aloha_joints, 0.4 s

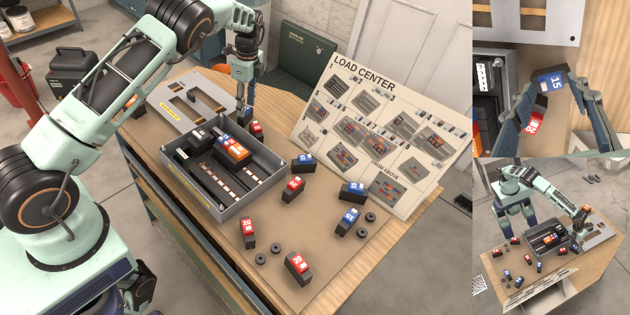R joints -4 61 23 63 -23 60 -81, 645 176 88, -1 0 -100, 95 32 -1, 54. Torso joints 426. Base. Camera 80 -432 774, 43 50 -75, 75 -66 -1
[-0.074, 1.071, 0.405, 1.098, -0.409, 1.055, -1.406, 0.39, 0.426, 0.000, 0.000, 0.000]

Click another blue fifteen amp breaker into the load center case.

[-0.077, 1.092, 0.401, 1.089, -0.412, 1.044, -1.406, 0.19, 0.426, 0.000, 0.000, 0.000]
